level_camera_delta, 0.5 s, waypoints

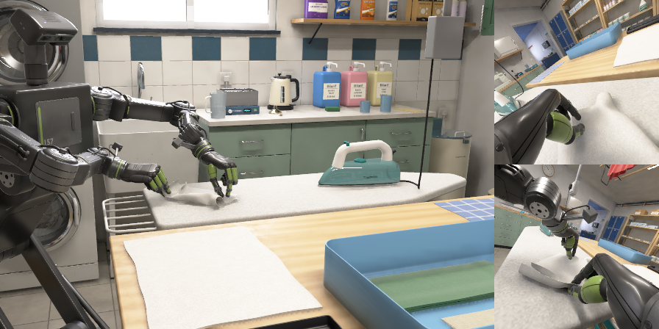R -245 441 1441, 54 80 24, 83 -48 -28, 0, tips 17 39 126, 16 54 126, 7 45 63, -10 43 56, -22 42 51. L -65 443 1433, 15 94 -31, -85 29 45, 1, tips 15 -36 124, 16 -58 125, 6 -44 74, -10 -40 66, -21 -39 60. Camera 462, 0 24 97, 100 -1 0

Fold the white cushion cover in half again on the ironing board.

R500500500500500499500t501520493i504480492m500500500r500500500l501499500 L500500523500494500501t500501501i500499500m500501500r500500499l500500500
